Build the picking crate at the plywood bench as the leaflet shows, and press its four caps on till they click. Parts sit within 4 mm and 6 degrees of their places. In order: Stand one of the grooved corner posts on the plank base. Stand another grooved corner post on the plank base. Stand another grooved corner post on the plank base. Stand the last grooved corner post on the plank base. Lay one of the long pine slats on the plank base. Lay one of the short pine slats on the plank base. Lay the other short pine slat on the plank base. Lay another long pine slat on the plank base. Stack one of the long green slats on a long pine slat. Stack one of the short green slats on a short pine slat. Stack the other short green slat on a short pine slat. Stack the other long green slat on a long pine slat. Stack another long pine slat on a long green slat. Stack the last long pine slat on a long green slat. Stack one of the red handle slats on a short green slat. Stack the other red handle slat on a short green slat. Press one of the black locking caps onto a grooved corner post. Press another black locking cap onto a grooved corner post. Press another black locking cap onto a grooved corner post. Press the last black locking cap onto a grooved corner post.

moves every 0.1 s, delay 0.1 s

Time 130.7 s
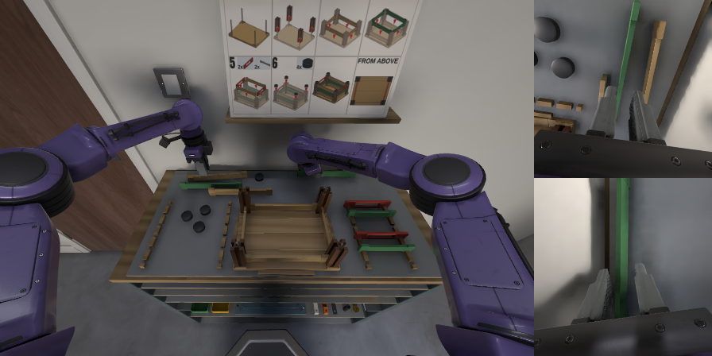C547 R550637384546581535515532406032e574567302 L441624370500600500501500600020e407557294

R512505504496504503500
R510505502496504503500
R508505501496504503500
R507505501496504504500
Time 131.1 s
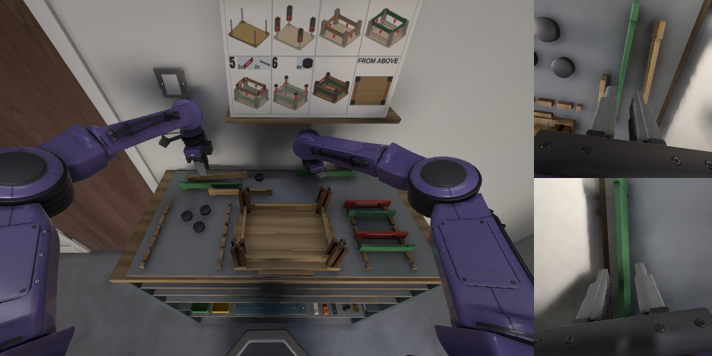C547 R554639385545584529509528404032e574569302 L441624370500600500501500600020e407557294

R507504501496503504500
R507504500496503503500
R507505500496503503500
R506505499497503503500
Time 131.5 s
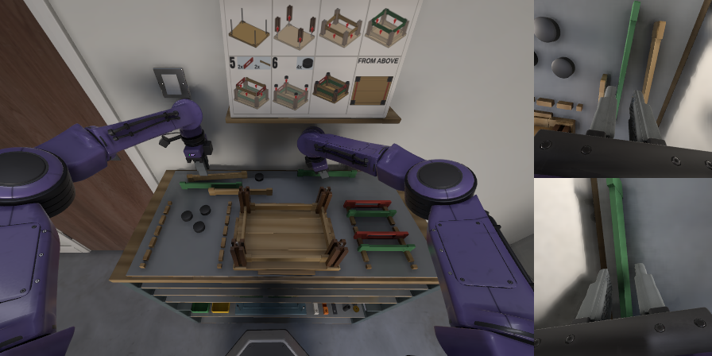C547 R556641385542587523504524403032e574571303 L441624370500600500501500600020e407557294

R505505500497503503500
R505504499497503503500
R505504499496503503500
R504503499
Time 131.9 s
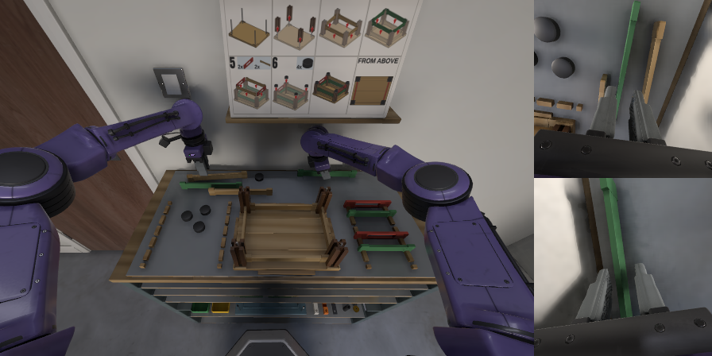C547 R558642385540590518500520402032e573572303 L441624370500600500501500600020e407557294

R503503499498502502500
hold
hold
hold
